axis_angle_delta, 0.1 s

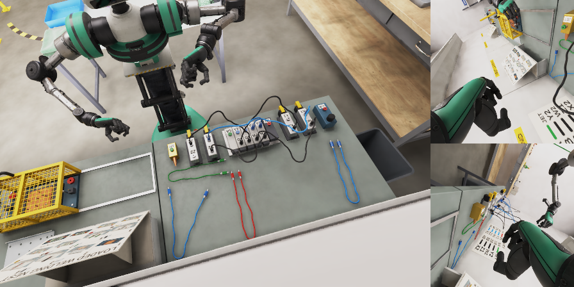R 477 -172 181, 92 30 -26, -31 95 0, 11, tips 18 28 106, 18 65 108, 7 43 74, -10 40 66, -21 39 59. L 524 232 436, 97 0 -26, 0 100 0, 11, tips 17 -28 106, 17 -66 108, 6 -43 74, -10 -40 65, -21 -40 59. Base. Camera 1052 217 992, -46 3 -89, 25 96 -9

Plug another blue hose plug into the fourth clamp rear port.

right position: 0.1 0.1 0.0; rotation: -0.53 0.81 -0.26 0.1; gripper: 1.1; thumb: 0.1 0.0 0.0; index: 0.0 0.0 0.0; middle: 0.0 0.0 0.0; ring: 0.0 0.1 0.0; little: 0.0 0.0 0.0
left position: 0.1 0.1 -0.1; rotation: -0.50 0.81 -0.30 0.1; gripper: 1.2; thumb: 0.0 0.0 0.0; index: 0.0 -0.1 0.0; middle: 0.0 0.0 0.0; ring: 0.0 -0.1 0.0; little: 0.0 0.0 0.0
base: 1.4 -0.6 0.5
